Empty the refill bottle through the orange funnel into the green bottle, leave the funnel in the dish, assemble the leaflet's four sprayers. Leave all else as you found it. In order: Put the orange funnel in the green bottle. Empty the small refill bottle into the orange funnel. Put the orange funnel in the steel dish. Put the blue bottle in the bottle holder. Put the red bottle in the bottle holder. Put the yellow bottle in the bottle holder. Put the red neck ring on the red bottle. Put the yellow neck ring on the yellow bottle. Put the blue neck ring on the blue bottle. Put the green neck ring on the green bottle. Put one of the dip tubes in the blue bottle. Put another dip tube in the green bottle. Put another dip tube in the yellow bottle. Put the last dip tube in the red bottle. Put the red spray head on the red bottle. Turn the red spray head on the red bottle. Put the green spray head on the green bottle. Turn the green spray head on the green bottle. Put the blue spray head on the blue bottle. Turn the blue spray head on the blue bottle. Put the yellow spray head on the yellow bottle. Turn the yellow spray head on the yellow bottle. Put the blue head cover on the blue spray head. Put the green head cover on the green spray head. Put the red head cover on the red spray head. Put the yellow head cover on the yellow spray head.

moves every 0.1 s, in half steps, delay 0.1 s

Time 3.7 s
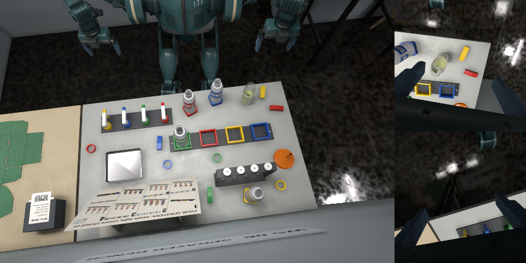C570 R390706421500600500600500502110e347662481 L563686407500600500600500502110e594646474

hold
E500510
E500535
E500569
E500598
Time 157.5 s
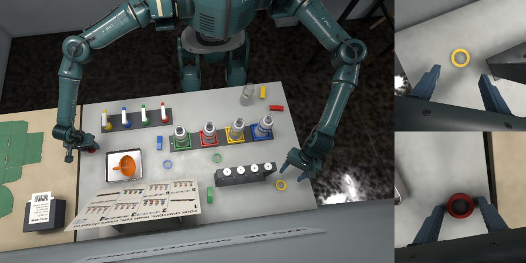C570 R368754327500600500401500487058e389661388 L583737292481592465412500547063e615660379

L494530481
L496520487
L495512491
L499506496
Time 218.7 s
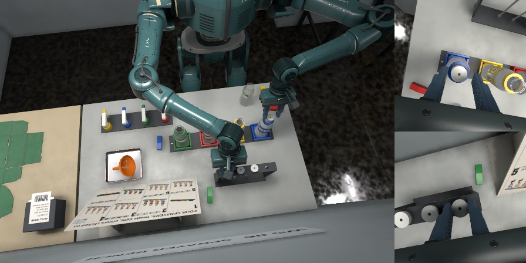C570 R517708292504595470401500487025e452650349 L562706345504595470401500487040e627638390

R502466500 L500476484
R502460500 L502480472
R500456500 L503486464
R498454500 L501490460
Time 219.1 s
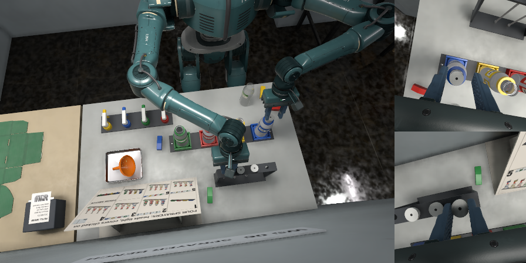C570 R517701292504595470401500487025e452647349 L562701341504595470401500487040e627636390

R498452500 L499492458
R498452500 L498492455
R500450500 L500490454
R502452500 L502490454e482492486
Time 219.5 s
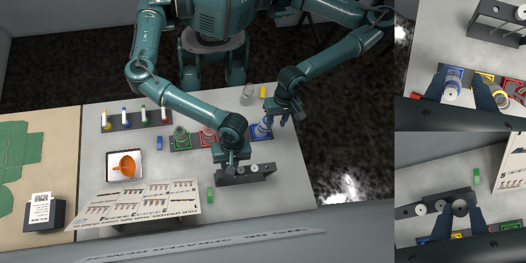C570 R517690292504595470401500488025e451642349 L562699332504595470401500487040e624636387

R502456500 L502490456
R500464500 L502488456
R498472500 L501488460
R498482500 L500492466
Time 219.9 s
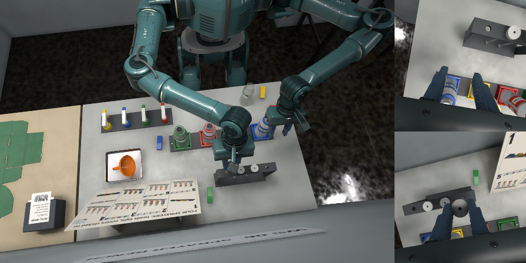C570 R517682292504595470401500487025e452638349 L562697322504595470401500487040e620635384

L501496476
L502496484
R500500500
hold
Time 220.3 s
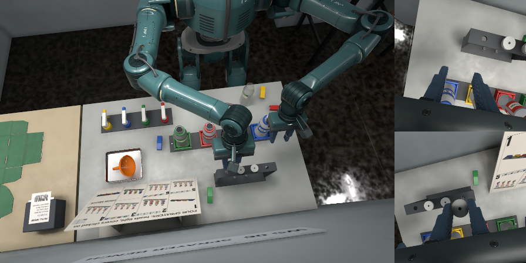C570 R517680292504595470401500488025e452637350 L562696317504595470401500487040e618635382

hold
hold
R500498500
R500494500
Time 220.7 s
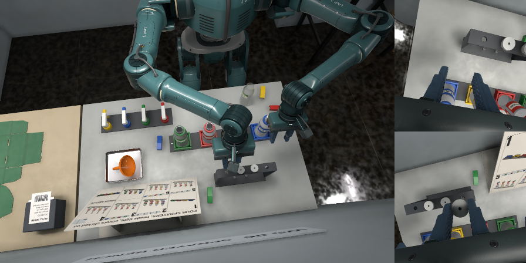C570 R517680292504595470401500487025e452637350 L562696317504595470401500487040e618635382

R502492498
R502490498
R500490500
R500490500
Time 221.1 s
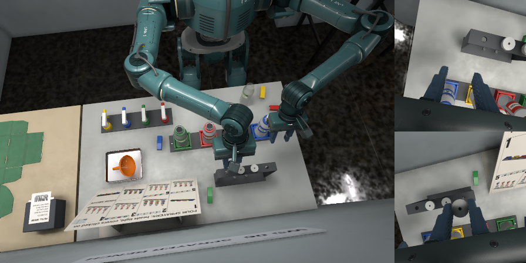C570 R517678291504595470401500487025e453636350 L562696317504595470401500487040e618635382

R500490500
R500488500
R500488500
R500488500
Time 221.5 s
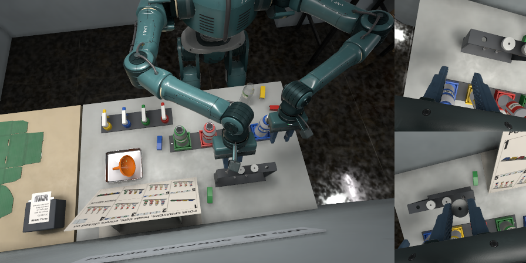C570 R517676291504595470401500487025e453635350 L562696317504595470401500487040e618635382

R500490500
R500490500
R500490500
R500488500
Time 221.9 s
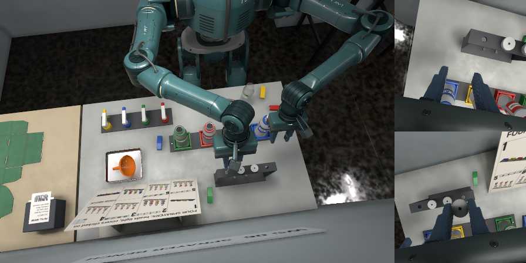C570 R517674291504595470401500488025e453634350 L562696317504595470401500487040e618635382

R500488500
R500488500
R500490500
R500490500
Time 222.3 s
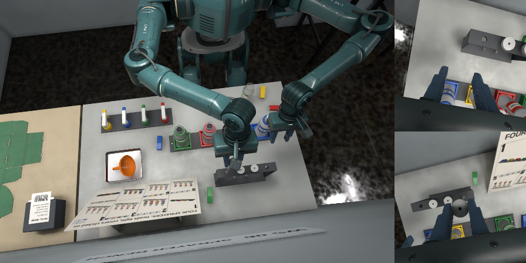C570 R517671291504595470401500487025e454633350 L562696317504595470401500487040e618635382

R500492500
R500494500
hold
hold
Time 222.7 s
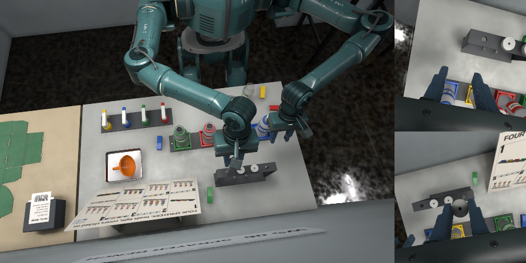C570 R517670291504595470401500487025e454632350 L562696317504595470401500487040e618635382

hold
R500498500
R502496498
R500490500
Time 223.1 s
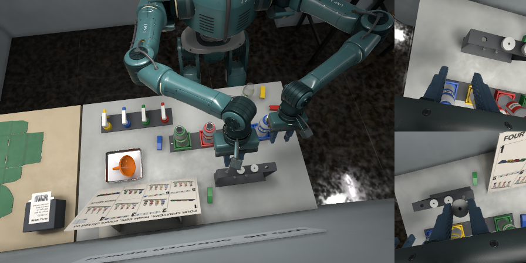C570 R517669291504595470401500487025e454632351 L562696317504595470401500487040e618635382

R498486502
R495484505
R491484511
R484484518
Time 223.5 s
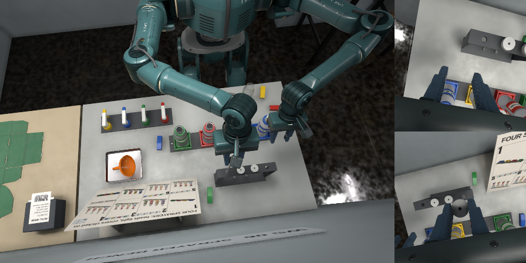C570 R517667292504595470401500487025e454631351 L562696317504595470401500487040e618635382

R475484523
R466488530 L499500496
R461494537 L495500493
R456498541 L487500488
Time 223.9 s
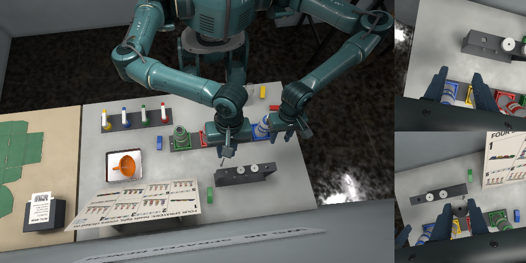C570 R511664298504595469401500487025e447629352 L562696317504595470401500487040e617635382

R452500540 L480500481
R452500542 L475498473
R454500542 L470498468
R456500543 L466498465
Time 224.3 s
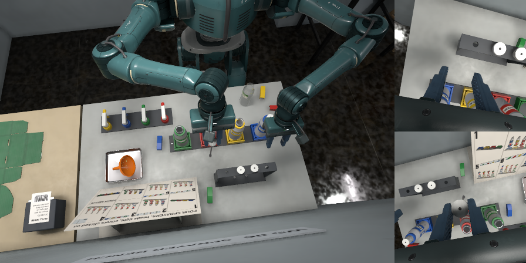C570 R501664307504595469401500487025e434630354 L558696312504595470401500487040e613635379

R458500543 L464498465
R456498543e449496522 L464498463
R454498542 L466500463
R454500544 L470504466
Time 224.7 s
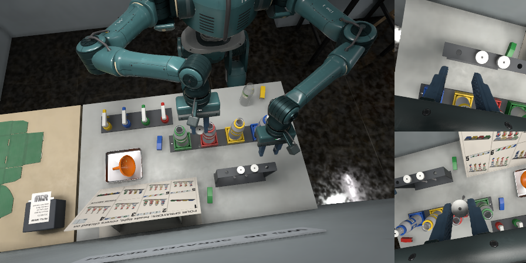C570 R492663316504595469401500487025e423630358 L551695305504595470401500487040e604635373

R454502544 L474508470
R454498544 L477512475
R456498545 L480518479
R459500539 L486522482
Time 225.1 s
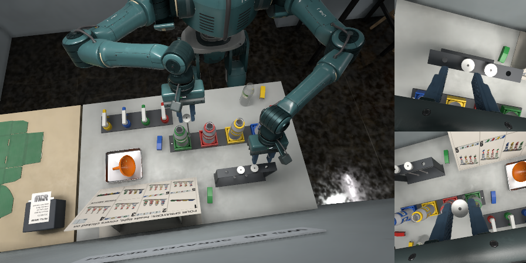C570 R482663325504595469401500487025e412631364 L545697299504595470401500487040e596637369

R461506533 L488524484
R468508526 L489522489
R477510521 L491518493
R486510516 L495512493
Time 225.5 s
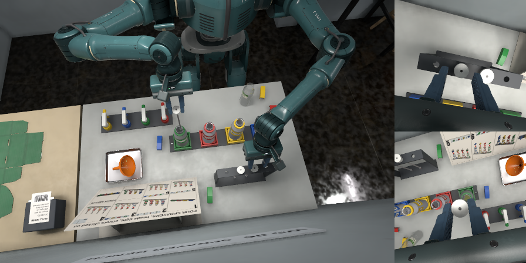C570 R474664332504595469401500488025e404633370 L542702296504595470401500487040e592640367

R491508509 L497508496
R496506503 L498504498
R498506502
hold
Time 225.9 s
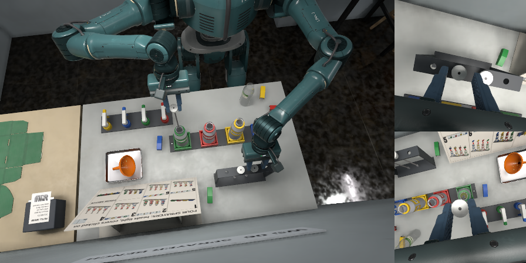C570 R473666334504595470401500487025e401634372 L542703295504595470401500487040e590641367

hold
hold
R500502498
R500504498
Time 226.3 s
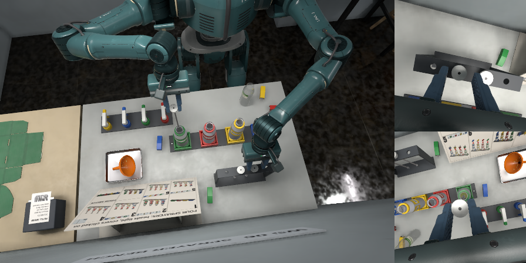C570 R472666334504595470401500488025e401634373 L542704295504595470401500487040e590641367

R500506500 L500502500
R500508502 L500506498
R500514502 L500508500
R500518500 L500506500
